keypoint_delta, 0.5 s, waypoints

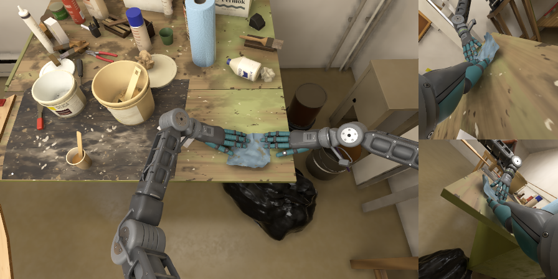R 258 826 373, -20 97 14, -97 -22 12, 32, tips 55 104 75, 27 145 94, 4 156 99, -18 144 97. L 0 824 392, 14 98 10, -99 13 6, 36, tips 56 -104 74, 27 -150 88, 4 -161 92, -18 -148 93. Base. Camera 1587, -3 89 46, 100 4 0

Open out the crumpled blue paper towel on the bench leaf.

R495521496513498491543514488i500479519m502469525r500501500 L492511497502498497471507499t500500500i501513517m499516519r500508509
